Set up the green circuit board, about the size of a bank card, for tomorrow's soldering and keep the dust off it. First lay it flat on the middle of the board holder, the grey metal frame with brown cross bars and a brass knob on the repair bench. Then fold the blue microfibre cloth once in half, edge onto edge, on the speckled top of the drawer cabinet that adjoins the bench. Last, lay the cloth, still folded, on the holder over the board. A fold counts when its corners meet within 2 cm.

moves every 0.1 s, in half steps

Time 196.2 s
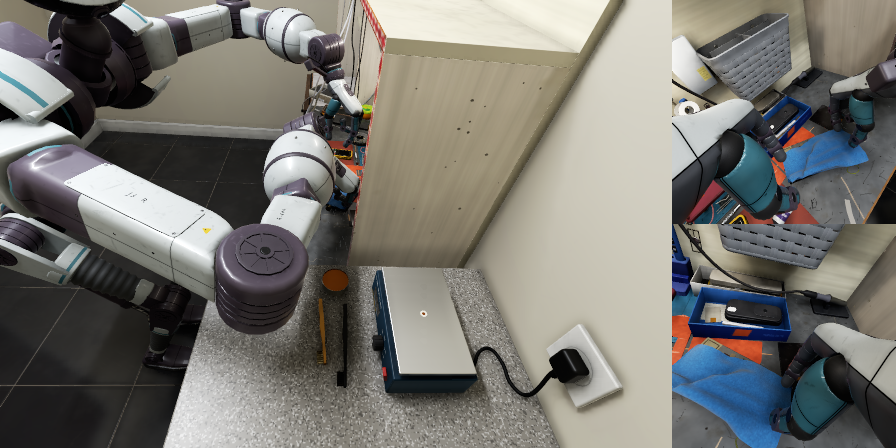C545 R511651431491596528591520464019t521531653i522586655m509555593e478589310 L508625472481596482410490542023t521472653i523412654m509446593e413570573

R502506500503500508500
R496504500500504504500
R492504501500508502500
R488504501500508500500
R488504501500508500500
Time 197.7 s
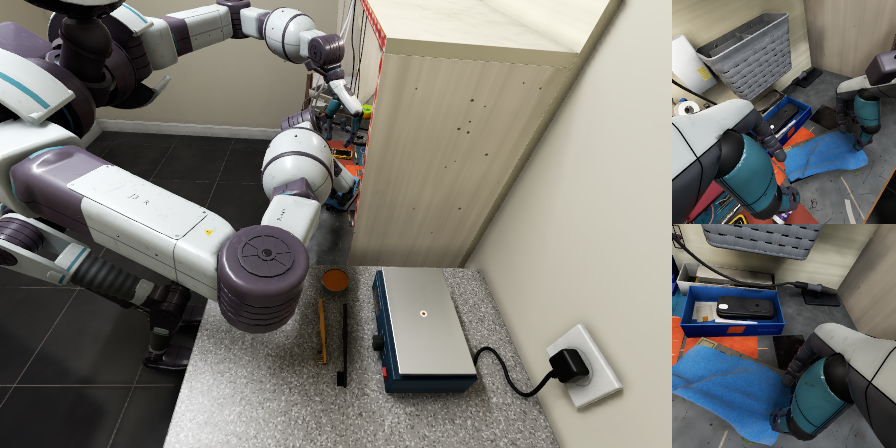C545 R507649431492595530587522456019t521531653i523586655m509555593e479591312 L508625472480596482410489542023t521472653i523412654m509446593e413570573

R491480489497494492500i500499500e499478488
R486486479496486486500
R481488474496482482500
R477488470496480480500
R476490468496480480500
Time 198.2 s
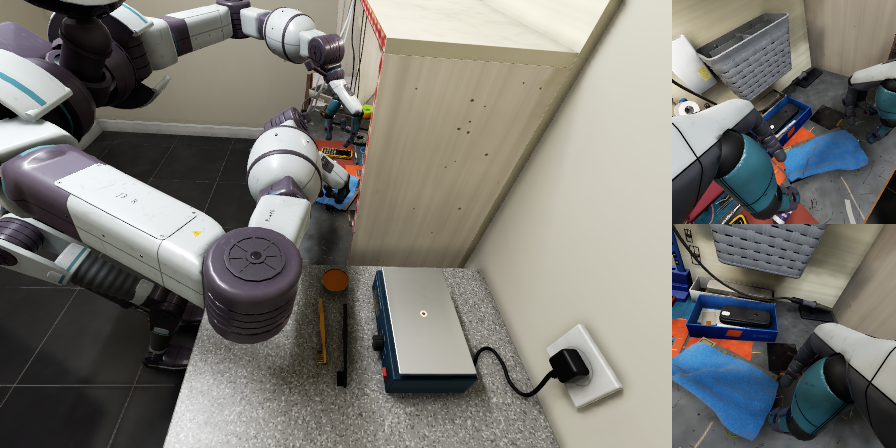C545 R504645425501597526594508466019t521531653i523585655m509555593e477586305 L508625472480596482410490542023t521472653i522412654m509446593e413570573

R476490468494480481500
R478492466494480483500e479482456
R478492466496480482500
R476492466496480480500
R476490466496480480500
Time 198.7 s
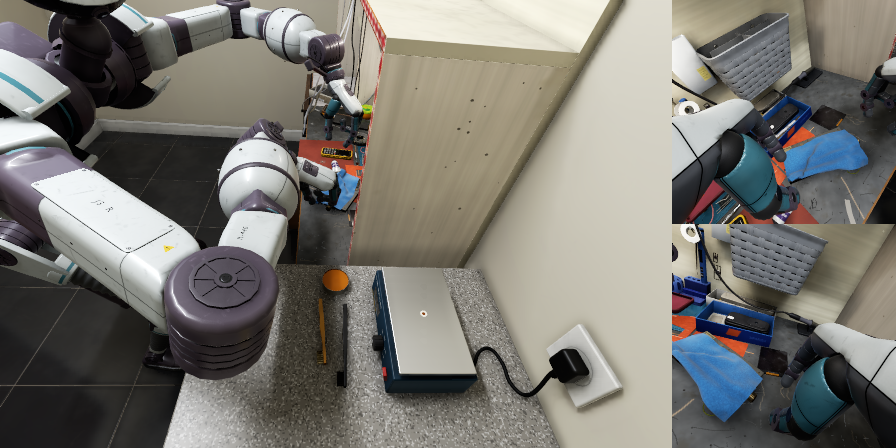C545 R498643416514596523598490484019t521531653i523585655m509555593e471583293 L508625472480596482410490542023t521472653i523412654m509446593e413570573

R476492468496480482500
R483494472496482484500
R486496479497486488500e478488468
R493496489e488490483
R498500496500498498500
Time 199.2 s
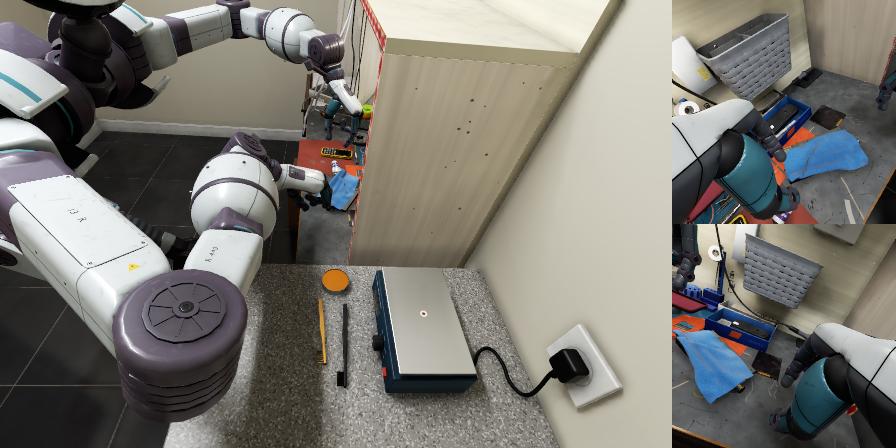C545 R494641410523595522597477498019t521531653i523585655m509555593e464581284 L508625472480596482410490542023t521472653i523412654m509446593e413570573

hold
hold
R510500515501506506500t501502500i500499500
R521502530501514512500t500504500i500495500
R531506541502520518500t501508499i501493499m500500499
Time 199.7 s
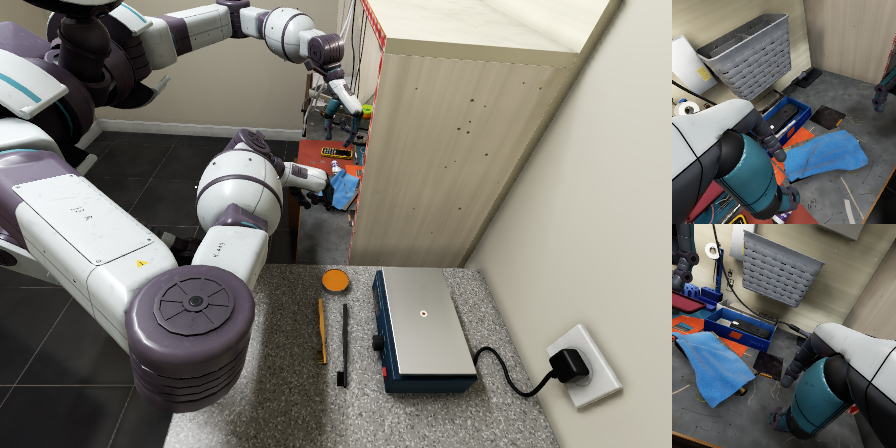C545 R496641413520596522598481493016t521533653i523584655m509555593e467582288 L508625472481596482410490542023t521472653i523412654m509446593e413570573

R533508545504522520500t500501500i500499500m500499500e541500564
R535506546504524520500t500501500i500499500
R533504545502524520500t500508498i501492498m500500498
R529506541502524520500t500499500i500500501m499500500
R526510537504522516500i500502501m500500501
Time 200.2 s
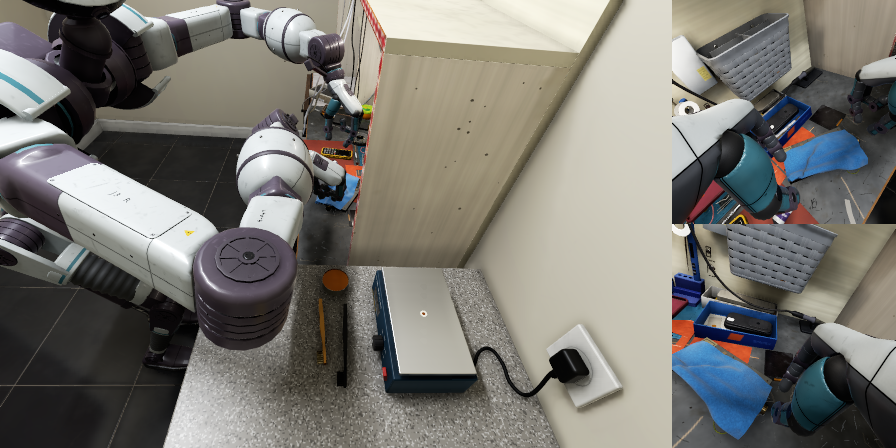C545 R504643424506597522596500472005t522540652i524576654m509554591e477584304 L508625472480596482410490542023t521472653i523412654m509446593e413570573

R524516532503518510500
R519524526501514506500e514514539
R516530518500512502500e510516533
R512532515500510500500e507518525
R505524508e504514514
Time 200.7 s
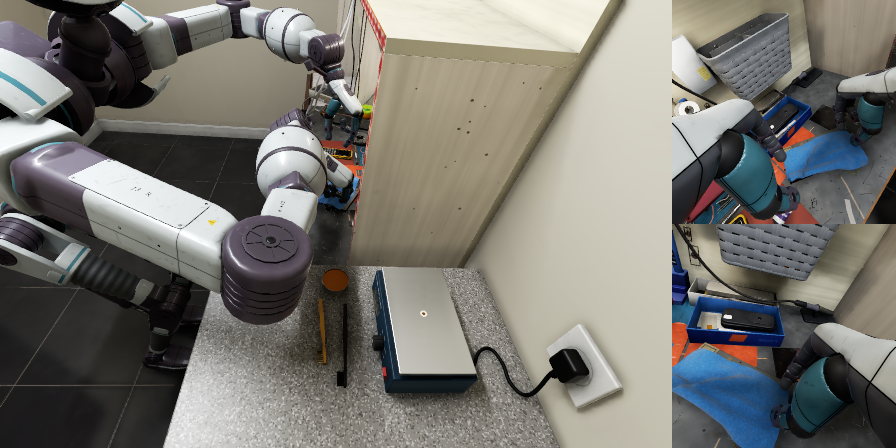C545 R509650431504597523591506460012t521535653i524580655m509554593e480589314 L508625472480596482410489542023t521472653i522412654m509446593e413570573

hold
hold
R500500498
hold
hold
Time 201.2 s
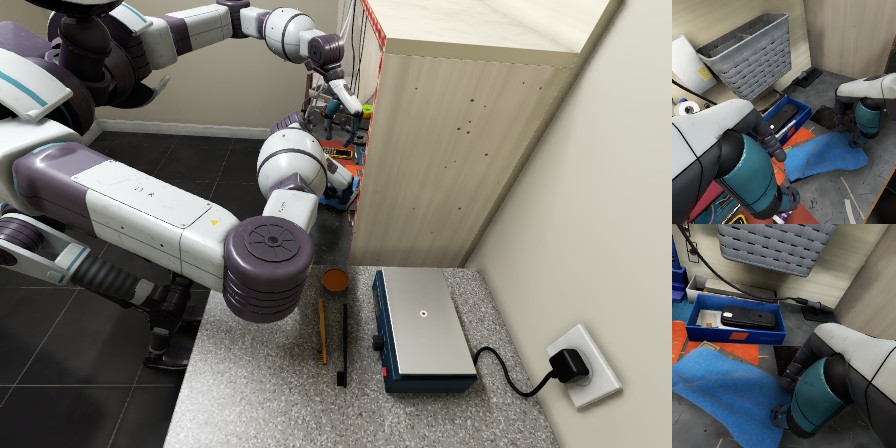C545 R509651431504597523591506459012t521535653i524580655m509554593e480589315 L508625472480596482410490542023t521472653i522412654m509446593e413570573

hold
R502500500
hold
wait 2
R500506500500504500500
R502512500500506500500
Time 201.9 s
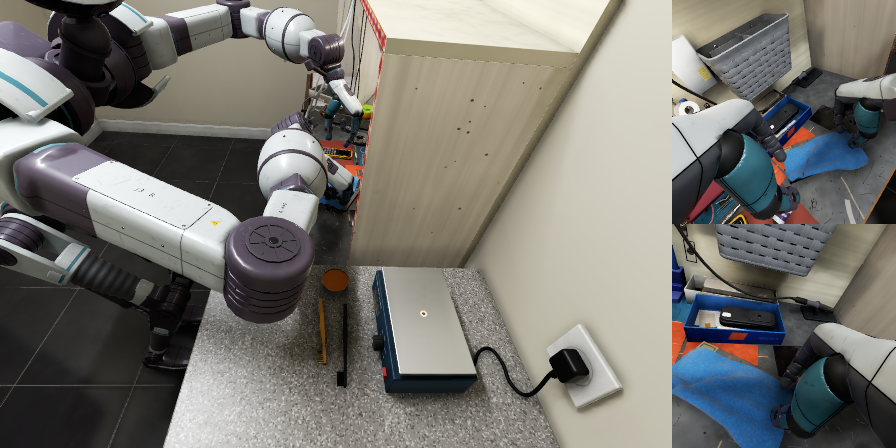C545 R509652431504597523591506458012t521535653i524580655m509554593e480590315 L508625472480596482410490542023t521472653i522412654m509446593e413570573

R500514500498504498500
R500510500497504494500
R498506500i499501500
Rt500502500i500499500
R496506500t500505500i500496500
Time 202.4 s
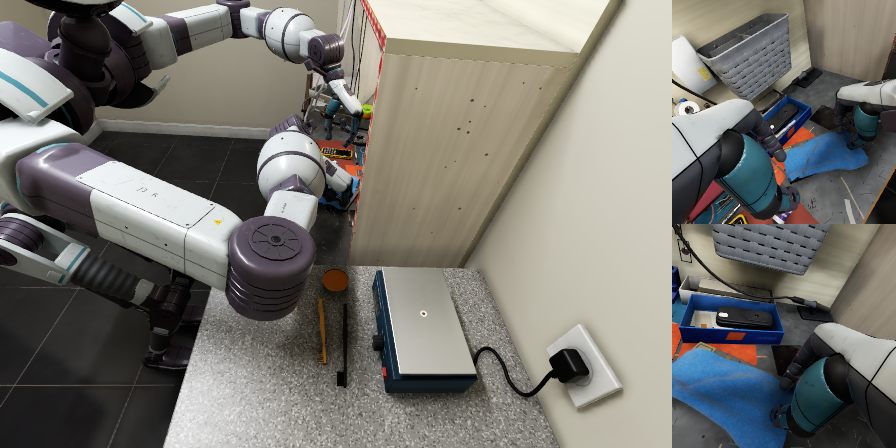C545 R510653431508597522590503456010t521536653i524579655m509554593e481591317 L508625472480596482410490542023t521472653i523412654m509446593e413570573

R494506501500500502500i500496500
R492504503t500504500i500496500
R492504503498500498500t500504500i501496500
R491502505492498487500t500504500i501496500
R489500507487498477500t499504500i500496500e514490535
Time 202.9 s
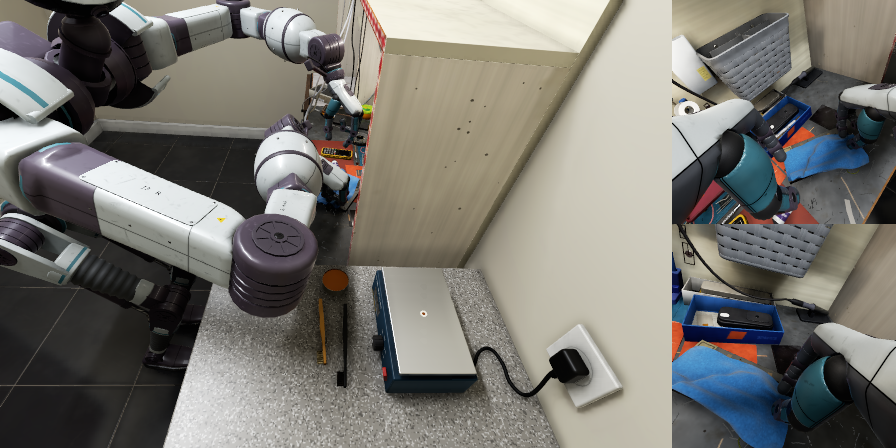C545 R508653431513597519590496456000t522543653i525572655m509554593e481591318 L508625472480596482410489542023t521472653i523412654m509446593e413570573

R489500507t499504500i500496500e511490529
R492502505498500496500t499504500i500496500
R496504500502500504500t500504500i501494500
R496504500503500506500t500505500i501493500
R496502500503500506500t500504500i501498499
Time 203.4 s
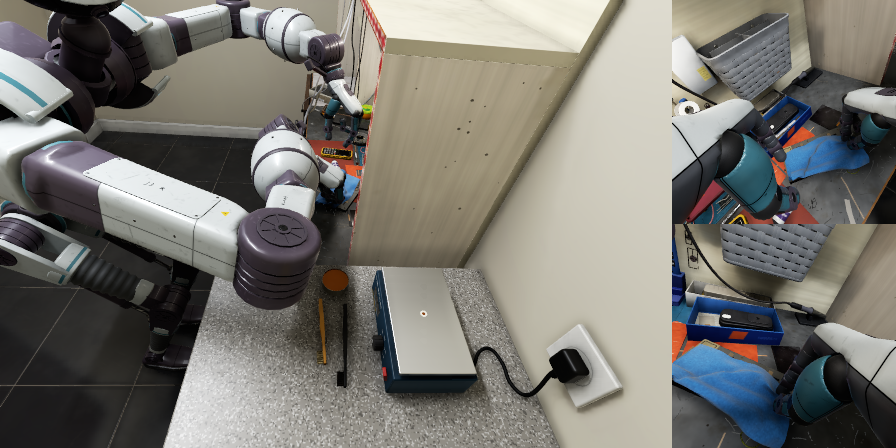C545 R506653432516597518590494456000t522548653i525569656m509554593e482590321 L508625472480596482410490542023t521472653i523412654m509446593e413570573

R498502502t500504500i500501499
Rt500506500i500501499
Rt500504499i501491498
Rt500509497i502486496m500500497
Rt501513495i503481494m500499496
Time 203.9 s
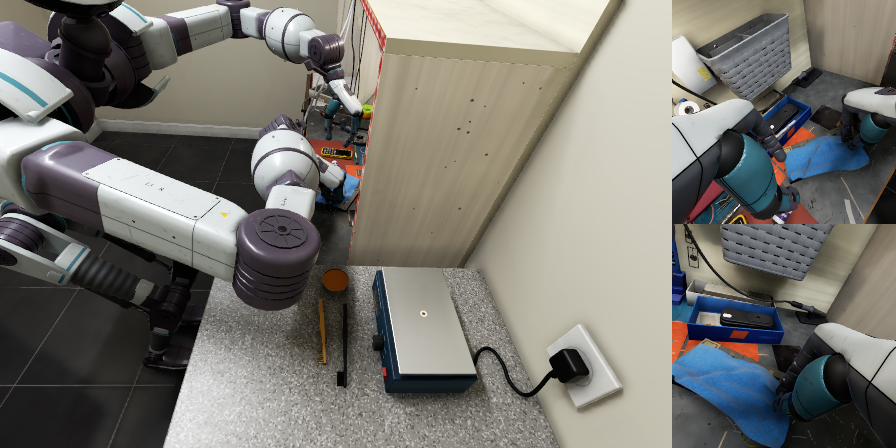C545 R506653432515597518590495456000t522549654i525567656m509554591e482591321 L508625472480596482410490542023t521472653i523412654m509446593e413570573

Rt501514495m500499496
Ri503482494m500500496
Rm500500496
Rm500500496
Rm500500496
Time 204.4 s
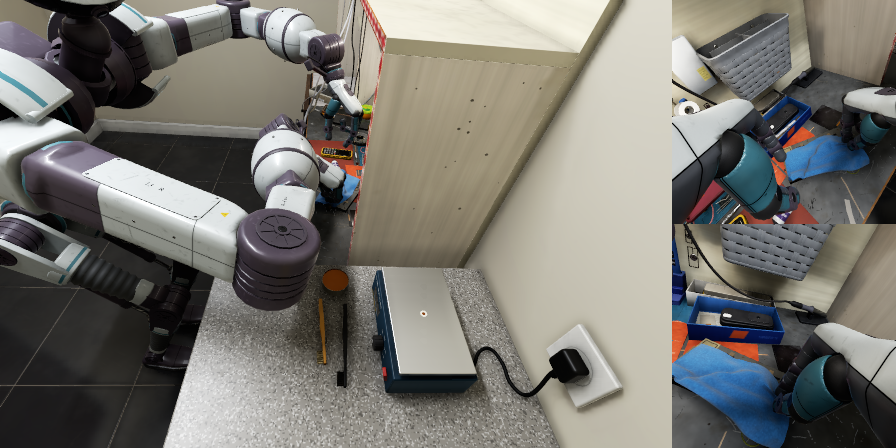C545 R506653432515597518590495456000t522548654i526566655m509554585e482591321 L508625472480596482410490542023t521472653i523412654m509446593e413570573

Rm500500496
Rm500500496
R502502500503500506500t500511496i501487496m500500499
R504502500508500517500t500498498i499502499m500500505
R504502500510500521500t499485499i497518501m500499509
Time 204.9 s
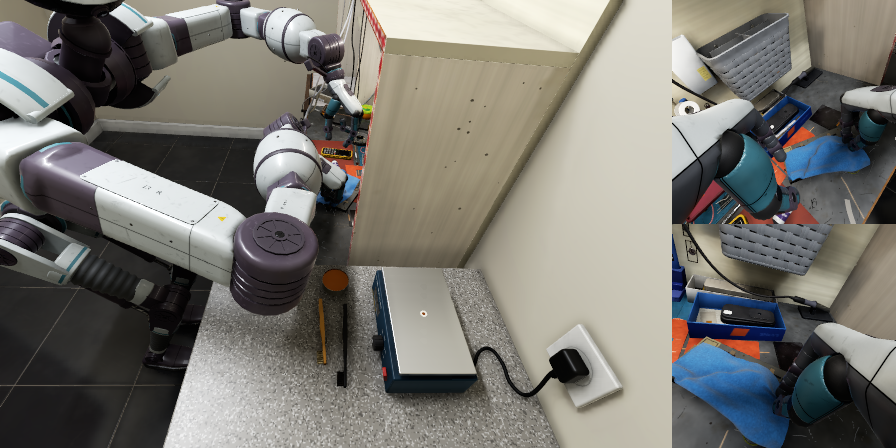C545 R506653432507597521590503456000t522545653i525565655m509553584e481591319 L508625472480596482410490542023t521472653i523412654m509446593e413570573

R502502500510500519500t500483500i497522501m500500509
R498500502508500513500t500485500i497524499m500501507
R496504502503500508500t500493500i498518497m500501502
R496504502500500504500i499514497m499501501e502494500
R496504502500500504500
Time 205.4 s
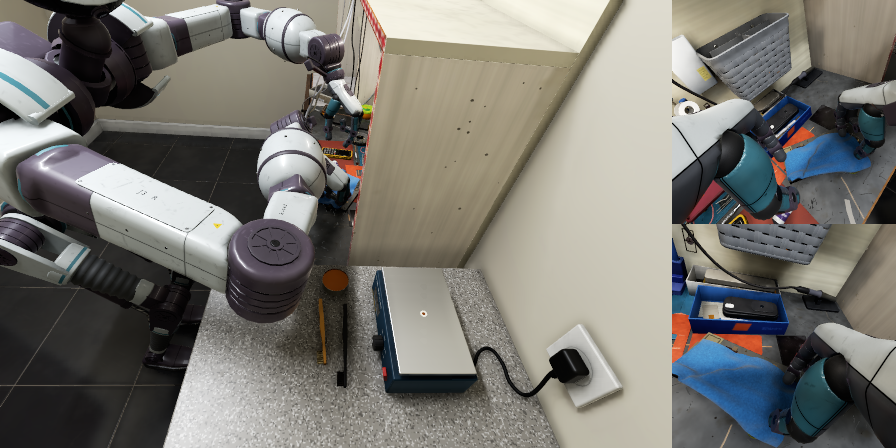C545 R505653433499597525589512456024t521529653i522592652m508554592e480592316 L508625472480596482410490542023t521472653i523412654m509446593e413570573

R496502502i499505500
R494502503i499502501
R494502503i499500502
R494502505i500498502
R494502505i500496502
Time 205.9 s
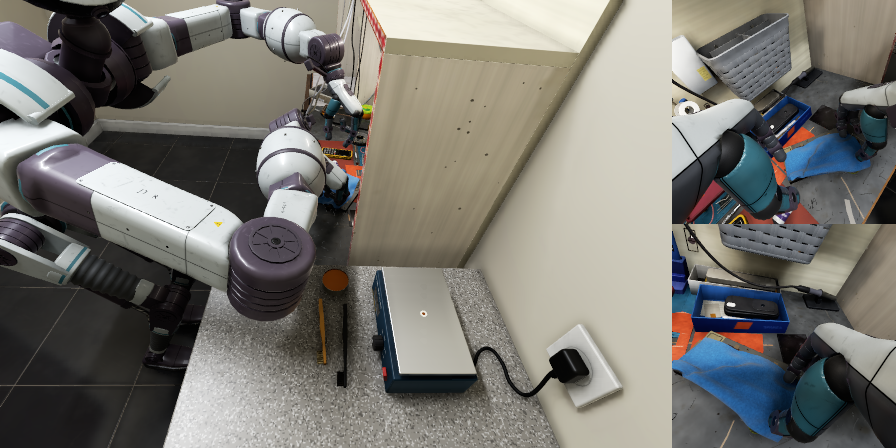C545 R504652434499597525589513456025t521529653i522594654m508554592e481592317 L508625472481596482410490542023t521472653i523412654m509446593e413570573

R494504505i500495501
R494504505i500495501
R492504505i500496500
Ri500496500
R496504502
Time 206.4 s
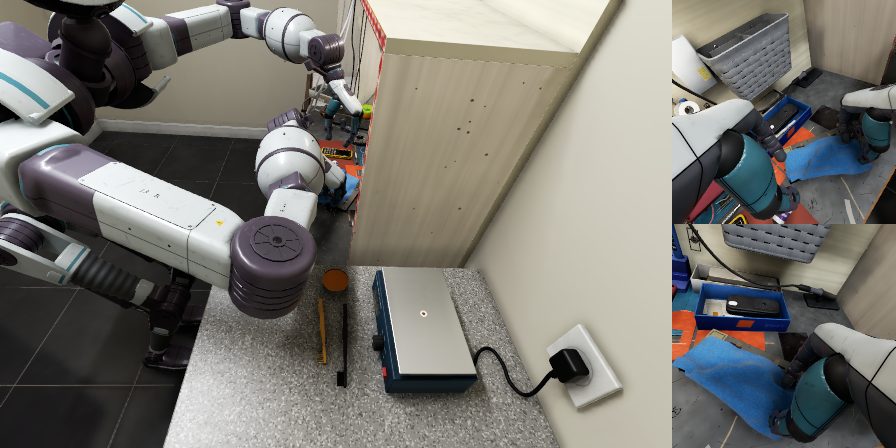C545 R503652435499597525589513456022t521528653i522587655m508554592e481592318 L508625472480596482410490542023t521472653i523412654m509446593e413570573

hold
hold
R498500500
R500488498502498500500
R502474496502496502500
R503470492500492500500i500501500
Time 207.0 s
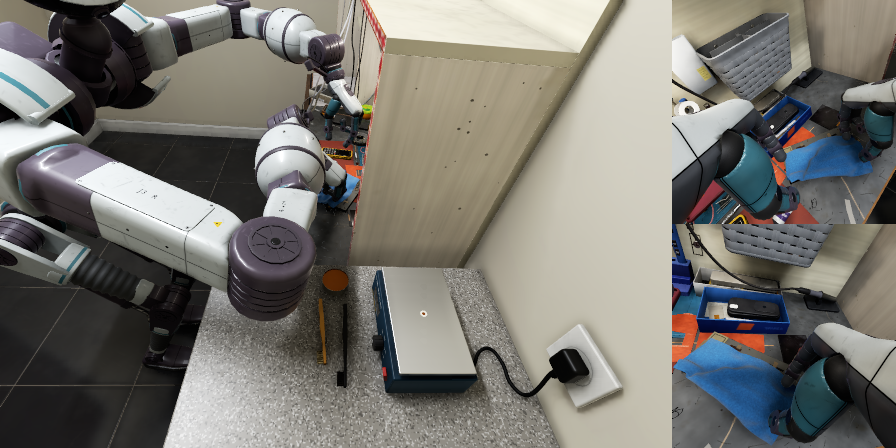C545 R503649434497596526590514458021t521529653i522586655m508554592e481591317 L508625472480596482410490542023t521472653i522412654m509446593e413570573

R503476488500488496500
R504484483501484490500
R506490477500480484500e485480459
R505496473500476480500
R505496471500476480500
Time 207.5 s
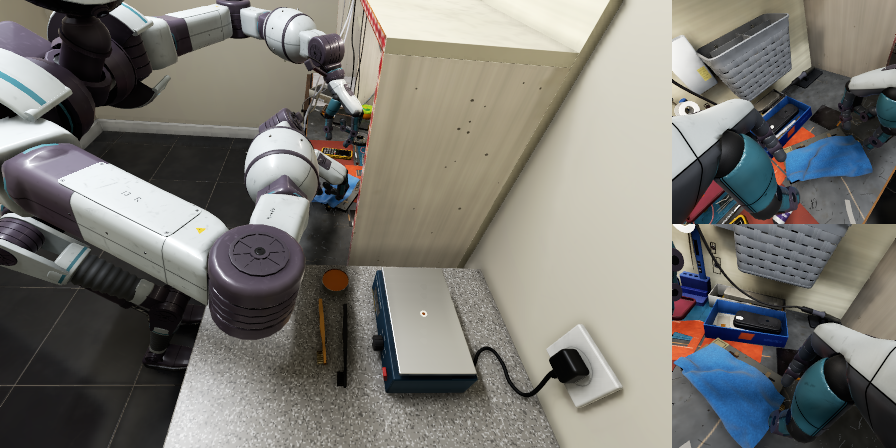C545 R504646429505597525597502475022t521529653i522587655m508554593e478587308 L508625472480596482410490542023t521472653i523412654m509446593e413570573

R505498469500476480500
R507498469500476478500
R507498469500476480500e470492445
R507498469500476480500e468490445
R507498471500476480500e466494443
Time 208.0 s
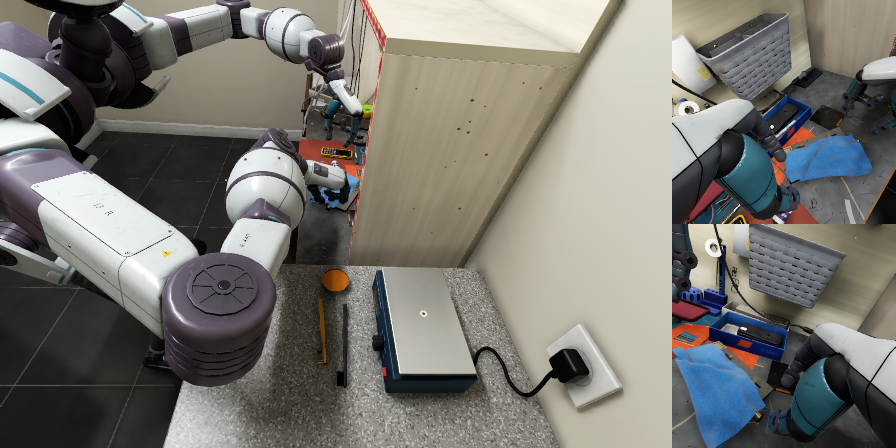C545 R507645421518595526598483496022t521529653i522587655m508554593e470585293 L508625472480596482410490542023t521472653i522412654m509446593e413570573

R507498469500476480500e462496444
R507500469500476480500
R507498469502476480500
R507500469502476480500
R507498469500478480500
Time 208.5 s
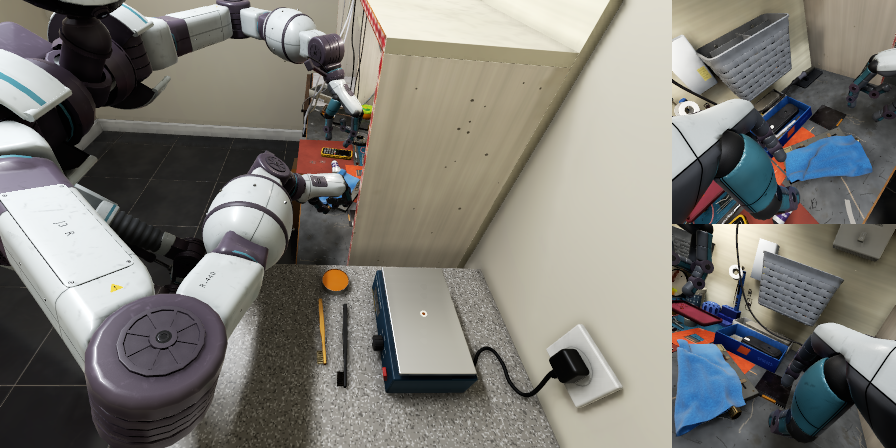C545 R509644413529591531592465518022t521529653i522587655m508554593e460585279 L508625472481596482410490542023t521472653i522412654m509446593e413570573

R505498473500480482500
R504500479501484488500e466496466
R503502490501490494500
R502500498
hold
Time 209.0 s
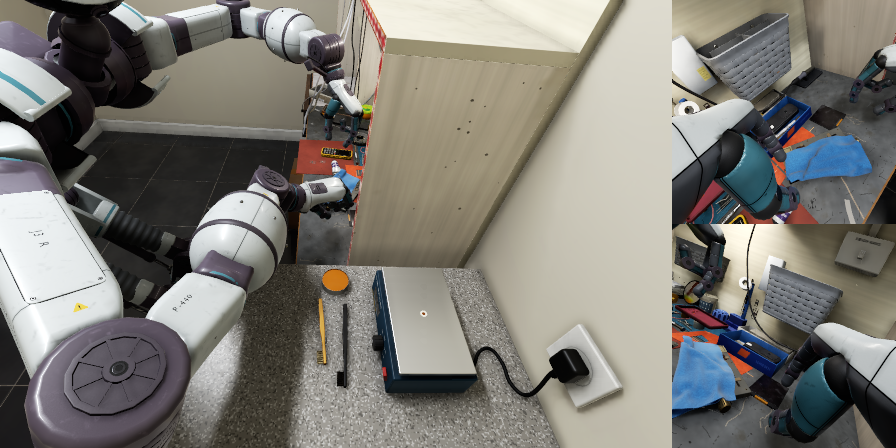C545 R510644410533588533587458527022t521529653i522587655m508554593e453585272 L508625472480596482410490542023t521472653i523412654m509446593e413570573

hold
hold
hold
R500498500
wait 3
R499500510500508504500t500504500i500495500
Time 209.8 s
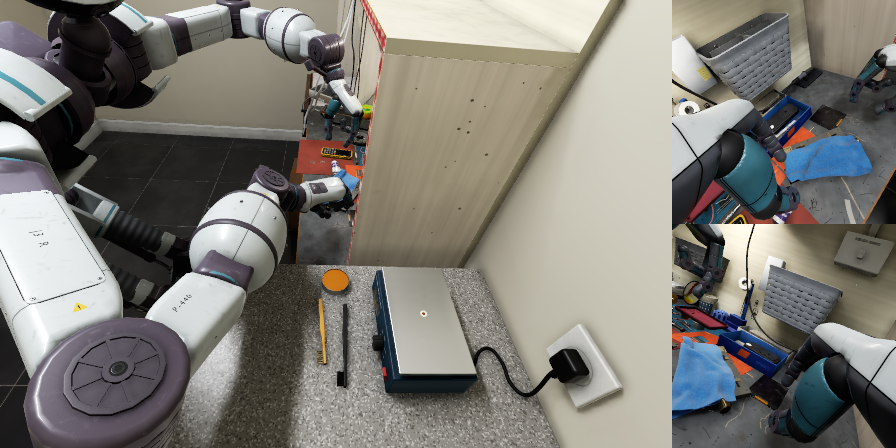C545 R510644410533588534587458527022t521529653i522587655m508554593e453584271 L508625472480596482410490542023t521472653i523412654m509446593e413570573

R498500518499516510500t500505500i501493500
R499498526498522514500t500505500
R499498528498526516500t500501500i500498500e553494557
R497498530498528516500t500504499i500494498m500500499
R497498530498528516500t500501500i500499500m500500501
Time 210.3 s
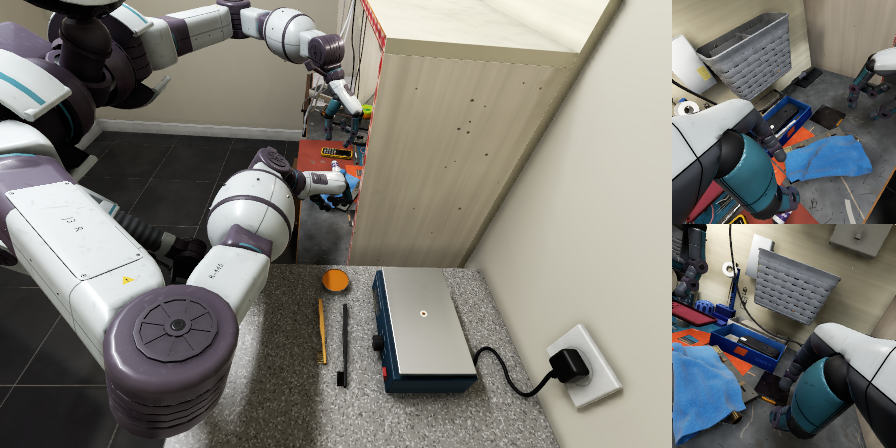C545 R509643415528592528595469509013t521534653i523580655m508554592e463585283 L508626472480596482410489542023t521472653i523412654m509446593e413570573

R497498528498526516500i500499500m500500501
R497500528498526518500t500504499i500496499m500500499
R499502526498528518500t500501500i500501500m501500500e541498566
R499502526498528516500
R500502522498524514500m500500501
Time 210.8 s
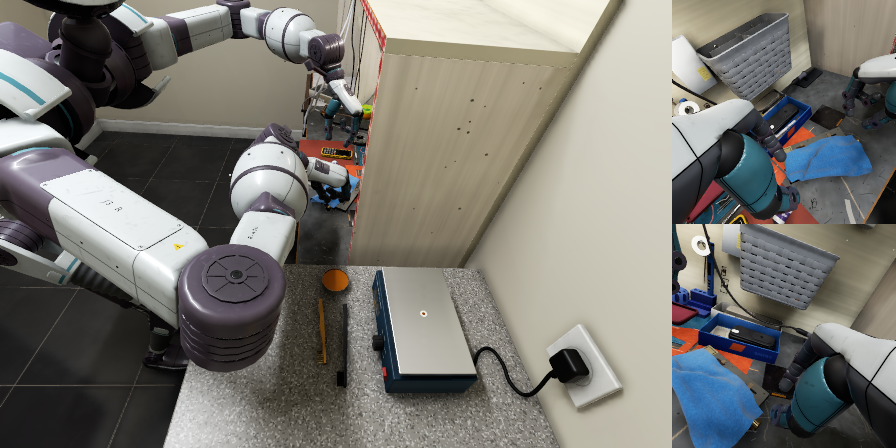C545 R508644422519596522598484485010t521536653i523579655m509554593e474586299 L508625472480596482410489542023t521472653i523412654m509446593e413570573

R498504520498522514500
R500504518499518512500
R500508518501514510500
R502510514503512510500
R502512514503512510500e509506523
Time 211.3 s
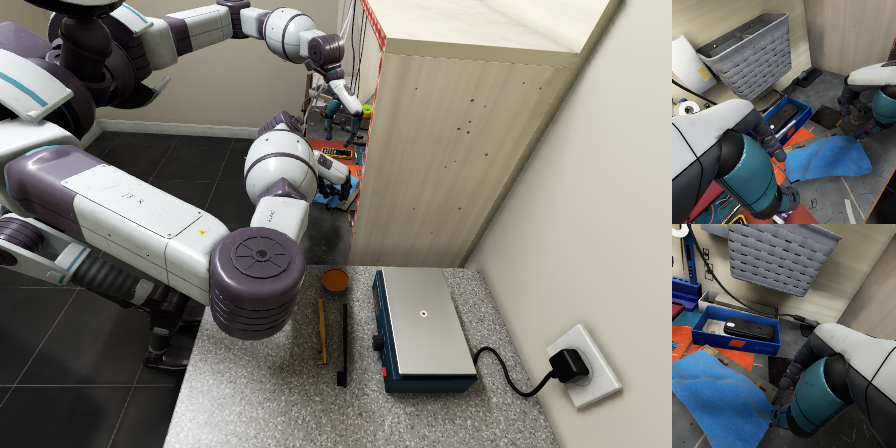C545 R508645427511597521595495470011t521536653i523580655m508554593e478589309 L508625472480596482410490542023t521472653i523412654m509446593e413570573

R503512512503514510500
R501512512503512510500
R501514510503512510500
R503512510503512508500
R503514510503512508500
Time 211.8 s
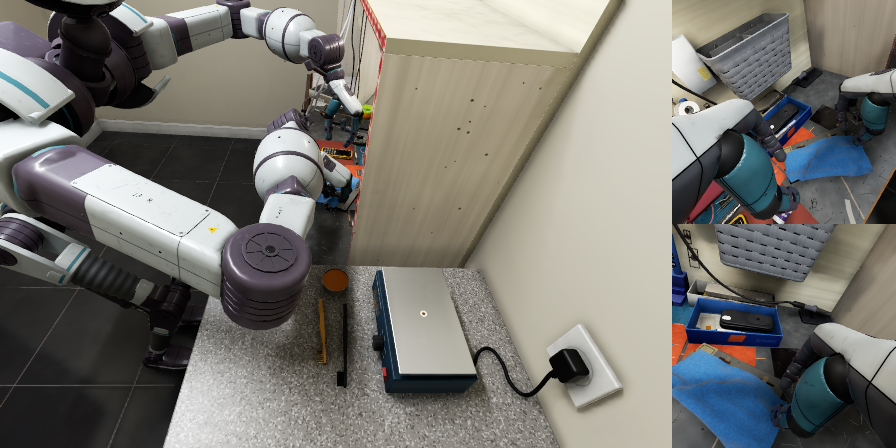C545 R508649430505597523591505459011t521536653i523580655m508554593e479592314 L508625472480596482410489542023t521472653i523412654m509446593e413570573

R503514508503510508500
R501508506503506506500
hold
hold
hold
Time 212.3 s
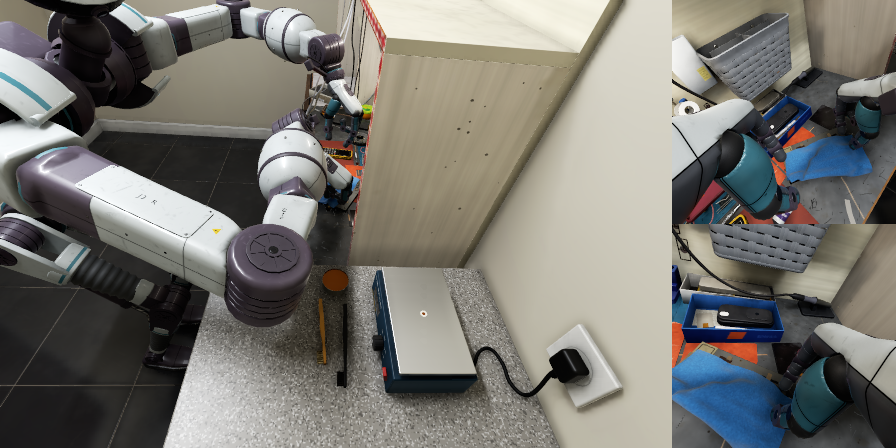C545 R508650431503597524589509455011t521536653i523580655m508554593e480594316 L508625472480596482410490542023t521472653i523412654m509446593e413570573

R500506500497500494500
R500512500495500491500
R498514500
R498512500
R500508500500500498500
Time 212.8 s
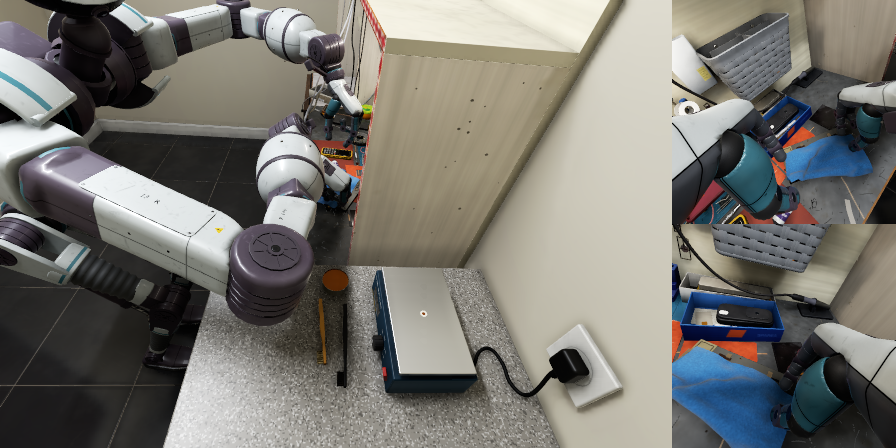C545 R508653431507597522589504455011t521536653i523580655m508554593e480595317 L508625472480596482410490542023t521472653i522412654m509446593e413570573

R500504500
hold
R500504500
Ri499501500e502494504
hold
hold
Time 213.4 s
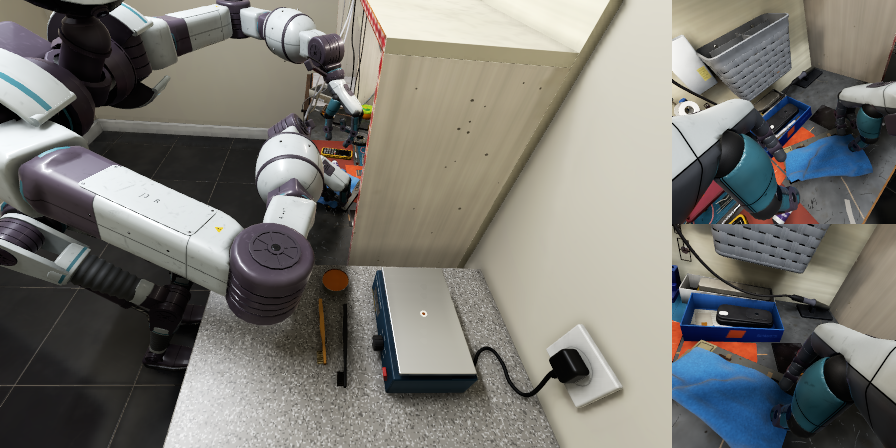C545 R508653431508597522589503455011t521536653i523580655m508554593e480595317 L508625472480596482410490542023t521472653i523412654m509446593e413570573

R500504500500500504500
R502504498503500506500t500502500i500500501
R504506498503500508500t500505500i500496500
R506506495
R506506495503500506500t500504500i501495500
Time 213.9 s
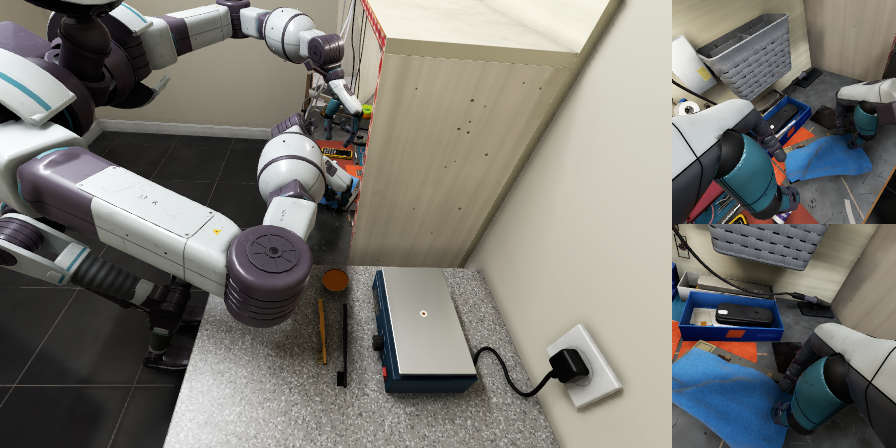C545 R509653431504597523589507455006t521540653i524577655m508554593e479595316 L508625472481596482410490542023t521472653i522412654m509446593e413570573

R506506495503500506500t500504500i501496500
R506506495503500508500t500504500i501496500
R506506497503500508500t500504500i500496500
R504506498505500508500t500504500i500496500
R504506498505500508500t500504500i500496500
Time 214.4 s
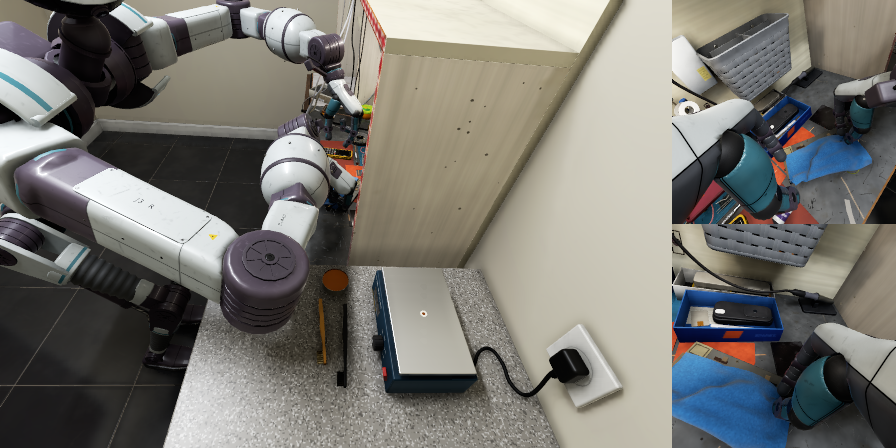C545 R510653430499597526588513455000t522545653i524570655m508554593e478596313 L508625472480596482410490542023t521472653i523412654m509446593e413570573

Rt499504500i500496500
Rt499504500i500497501e500498500
R500506502500500502500t500504500i501497500
Rt500505500i501496499
R498506500t500506500i501496499
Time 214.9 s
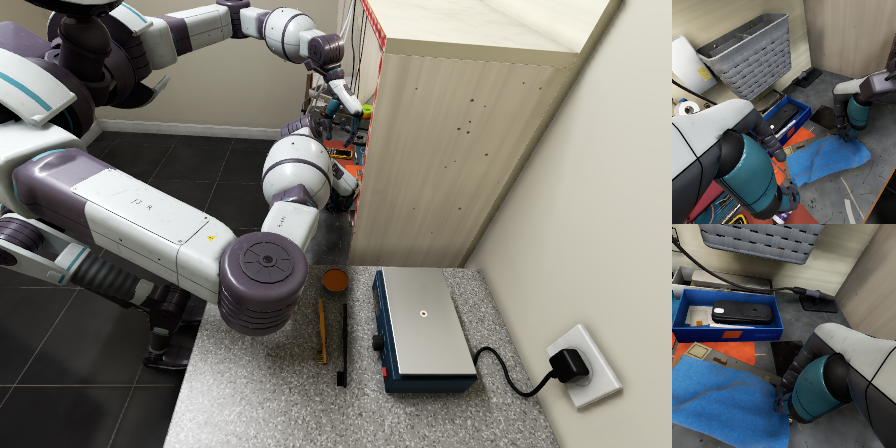C545 R511653430497596527588515455000t521549654i525565655m508554593e478595313 L508625472481596482410490542023t521472653i523412654m509446593e413570573

Rt500504499i500499500
Rt501508497i501494498m500500498
Rt501514495i501489496m500499496
Rt502515495i502487496
Rm500500496
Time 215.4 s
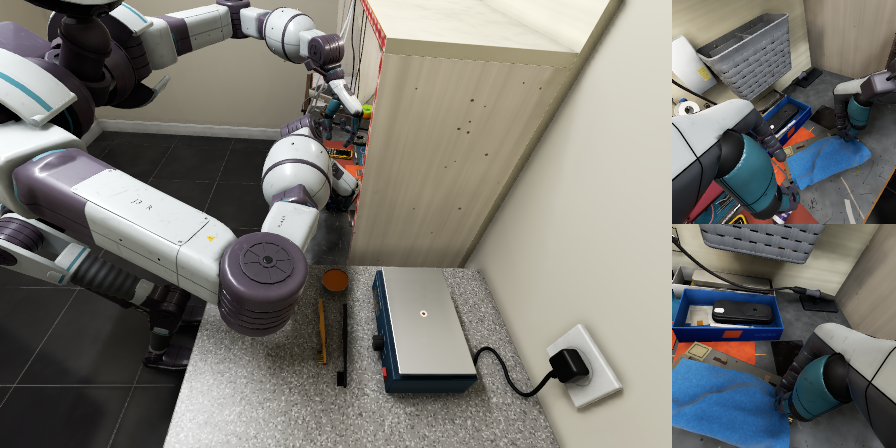C545 R511653430497596527588515455000t520550654i525564655m508553590e478595312 L508625472480596482410490542023t521472653i523412654m509446593e413570573

Rm500500496 L500502500
Rm500500496 L501514494
Rt502515495m500500496 L504532485
Rm500500496 L507556475
Rm500500496 L508574467
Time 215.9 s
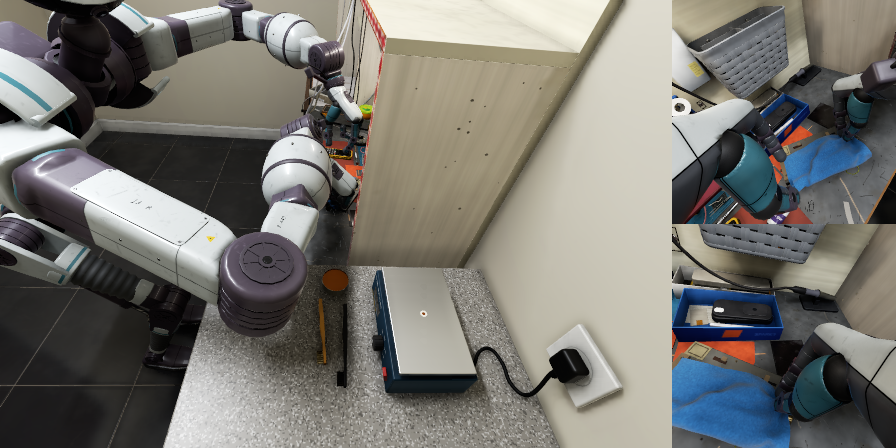C545 R511653430497596527588515455000t521550654i526564655m508554583e478595312 L509631469480596482410489542023t521472653i522412654m509446593e415572572

Rm500500497 L507582469e527524487
Rm500501497 L507578475e525520487
L504562485e517518490
Rm500502499 L503546494e511514493
Rm500501499 L502530498
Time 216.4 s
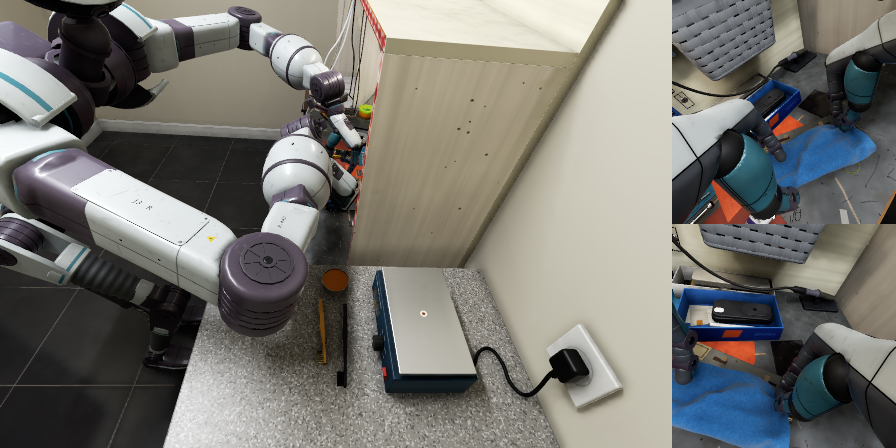C545 R511653430497596527588515455000t521550654i526564655m508555579e478595312 L510649463480596482410489542023t521472653i522412654m509446593e421577569

L500520500
L504510498
L509504495
L513502494
L511502495
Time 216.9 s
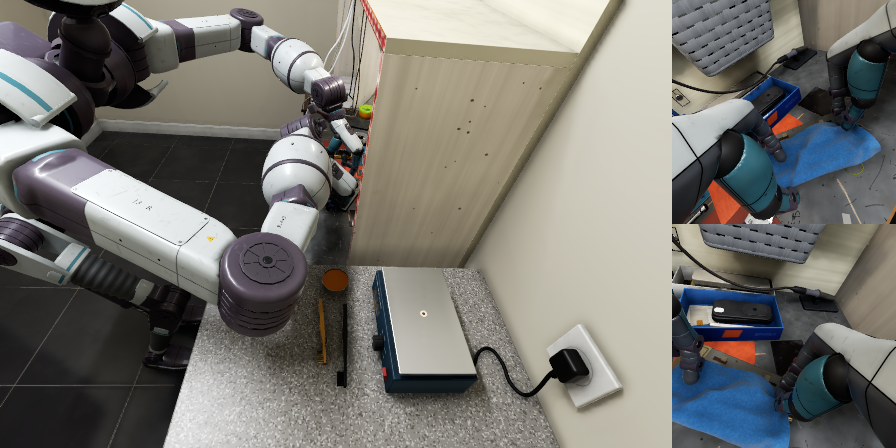C545 R511653430497596527588515455000t521550654i526564655m508556578e478596312 L512652462480596482410490542023t521472653i523412654m509446593e423578568

L508502497
R500504500 Li499499501
R500500500
R500496500
R500494502t502509497i501494498m500500503 L500502500502500500500
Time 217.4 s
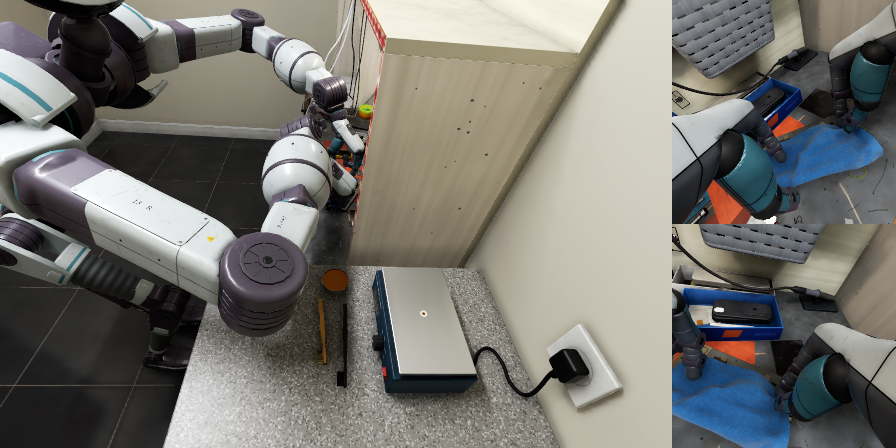C545 R510653430497596527588515455000t520550654i526564655m508556578e478595312 L513651462481596482410490542023t521472653i522413655m509446593e423578568

R498492502t501496499i498506500m500498508
R496490502t501487499i497515500m500499509 Li499498500
R494488503t501486500i497517501m500500508
R494484505i499511500m500500504
R494480505m500500503e504484504
